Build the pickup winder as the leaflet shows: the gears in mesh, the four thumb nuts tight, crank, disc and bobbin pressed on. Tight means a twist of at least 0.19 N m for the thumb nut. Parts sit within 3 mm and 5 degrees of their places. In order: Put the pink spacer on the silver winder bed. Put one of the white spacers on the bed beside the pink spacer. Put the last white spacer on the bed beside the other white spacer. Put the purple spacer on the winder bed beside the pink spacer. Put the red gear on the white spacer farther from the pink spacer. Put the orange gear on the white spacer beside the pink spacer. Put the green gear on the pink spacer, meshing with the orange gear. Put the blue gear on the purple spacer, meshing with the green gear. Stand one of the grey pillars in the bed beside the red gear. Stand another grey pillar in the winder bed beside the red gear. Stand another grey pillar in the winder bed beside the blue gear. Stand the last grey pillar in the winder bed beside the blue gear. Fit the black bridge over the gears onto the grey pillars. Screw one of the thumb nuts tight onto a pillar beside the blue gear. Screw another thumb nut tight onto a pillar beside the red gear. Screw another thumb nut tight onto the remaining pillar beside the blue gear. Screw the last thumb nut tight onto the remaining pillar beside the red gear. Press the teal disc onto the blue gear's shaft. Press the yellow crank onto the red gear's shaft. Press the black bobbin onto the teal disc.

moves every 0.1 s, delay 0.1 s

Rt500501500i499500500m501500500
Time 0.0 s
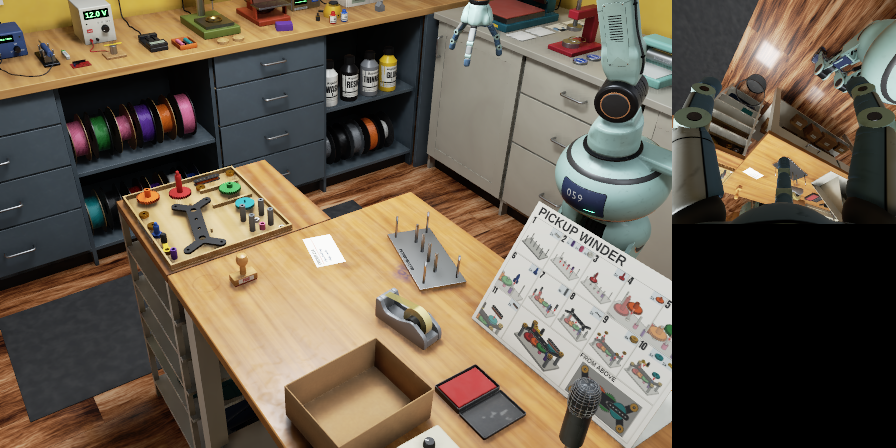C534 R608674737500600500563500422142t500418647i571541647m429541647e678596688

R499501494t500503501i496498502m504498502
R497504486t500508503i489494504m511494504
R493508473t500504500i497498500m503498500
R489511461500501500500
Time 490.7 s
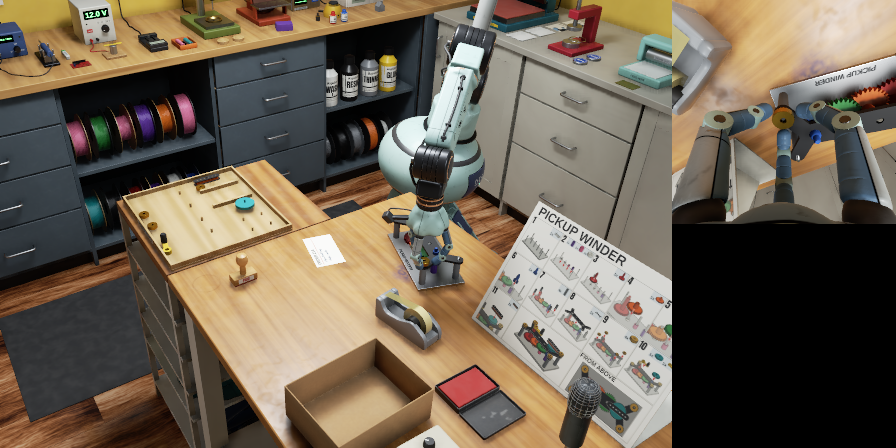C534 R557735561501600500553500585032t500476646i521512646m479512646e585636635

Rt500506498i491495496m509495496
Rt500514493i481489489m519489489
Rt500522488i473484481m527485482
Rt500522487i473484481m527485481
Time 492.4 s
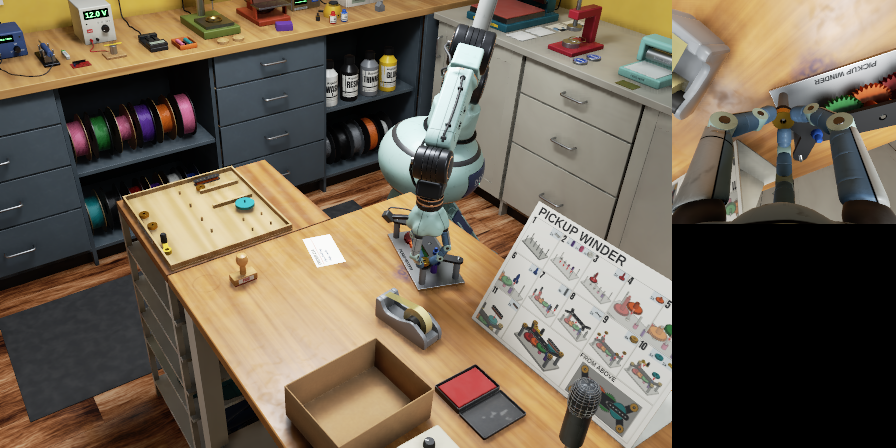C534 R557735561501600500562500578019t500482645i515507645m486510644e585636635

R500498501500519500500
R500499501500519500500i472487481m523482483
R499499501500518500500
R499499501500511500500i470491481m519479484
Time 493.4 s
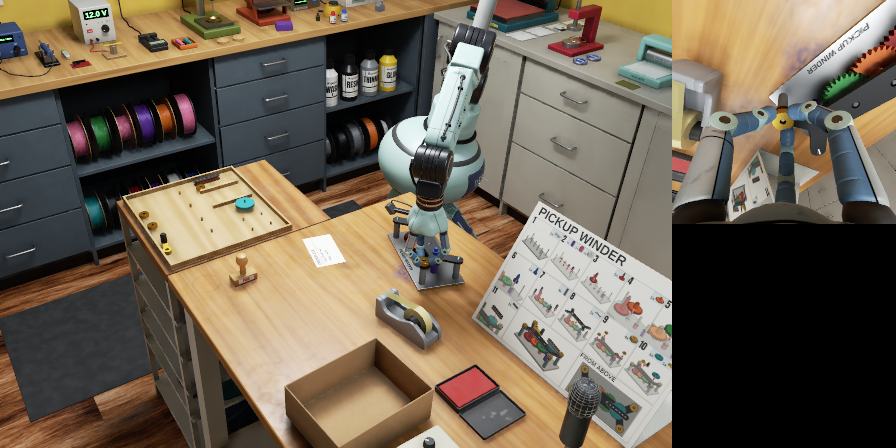C534 R557735561501600499583500556018t500482645i515504644m487512645e585635635

R500499500500506500500
R500499499500512500500i470496482m519473480
R501499499500514500500
R501499500500514500500
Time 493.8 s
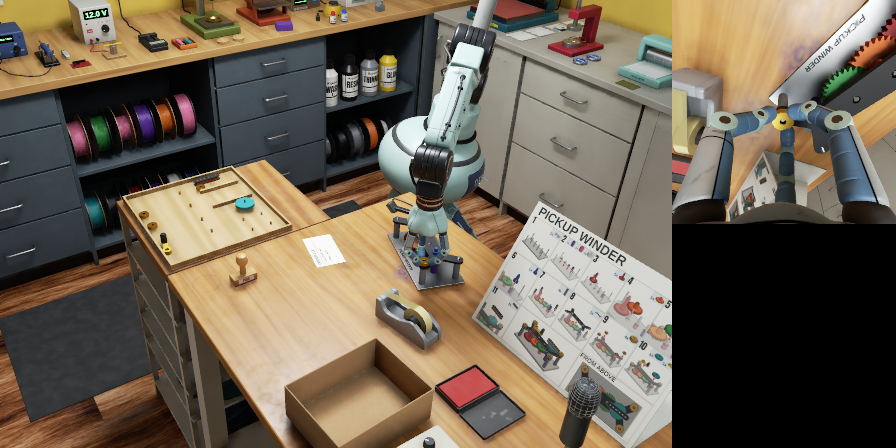C534 R557735561501600499588500547018t500482645i516504644m487513645e585635635

R501499499500509500500i470498483m518471480
hold
R500499499t501522487i470499483m518469479
hold
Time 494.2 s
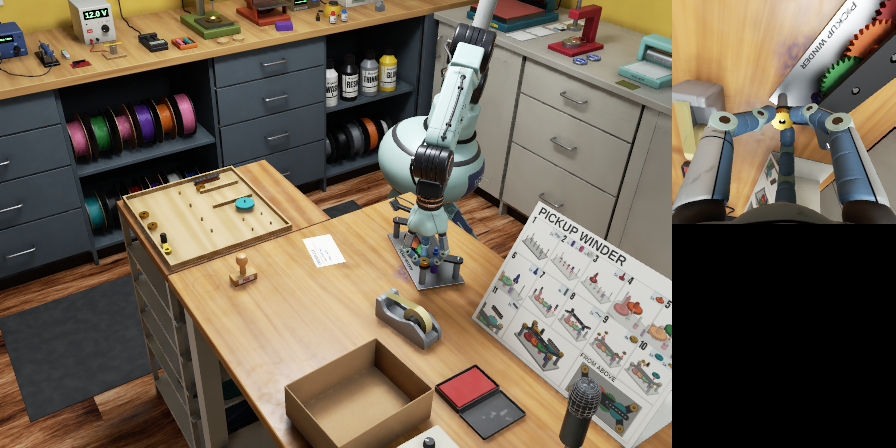C534 R557735561501600499592500538018t500481645i512510644m488512645e585635635

Rt501523487i475491484
R500499499
Rt501523487i477490485m517469479
hold
Rt501517491i482493490m516476485
Rt500506497i493498497m506493496
Rt500499500i500501500m499501500
Rt500497500i502502500m497501500
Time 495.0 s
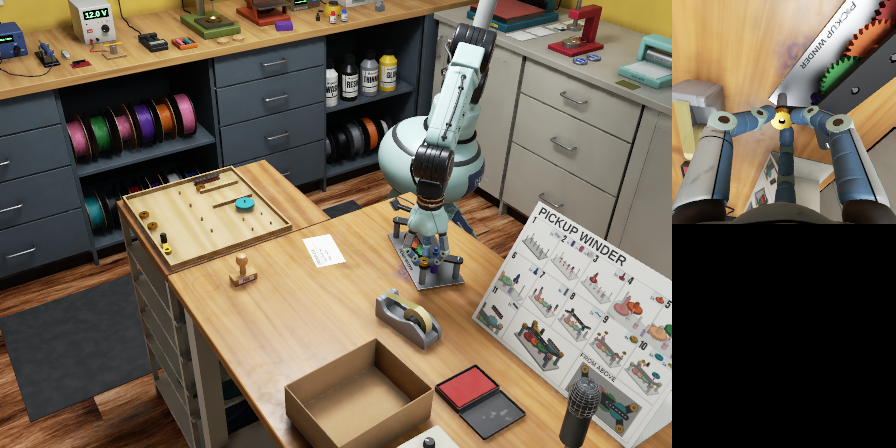C534 R557735561500600499592500538019t500480645i512510645m487512645e585635635

Rm497500500
hold
Rt500501500
Rt500501500i499501499
hold
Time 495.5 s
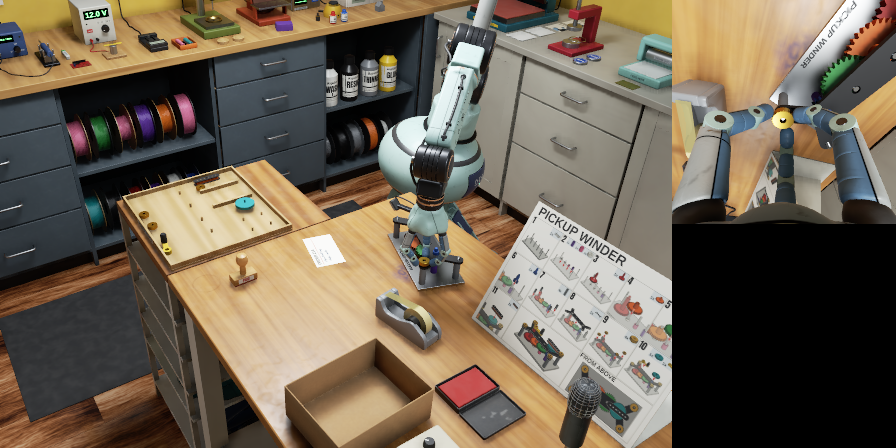C534 R557734561501600499593500538025t500478645i515512645m484513645e585635635

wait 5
R500501500
hold
hold
hold
R500500500500492500500i500499500
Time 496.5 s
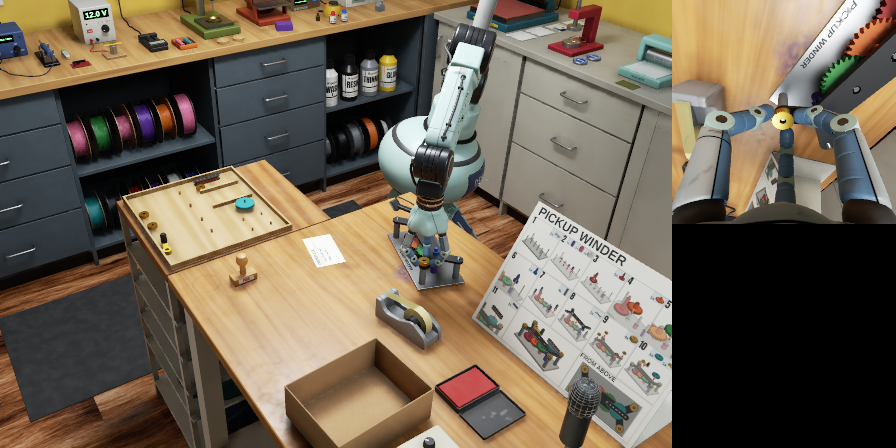C534 R557735561501600499593500538025t500479645i514513644m484513645e585635635

R500500500500482500500
R500500500500471500500
R500500500500465500500
R500500500500468500500
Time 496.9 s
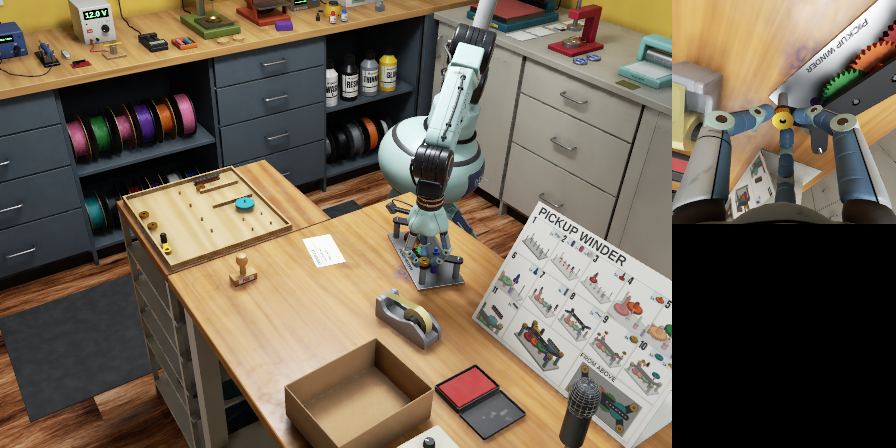C534 R557735561501600500580500559025t500478646i514512644m484513645e585635635

R500500500500476500500
R500500500500488500500
R500500500500496500500
hold
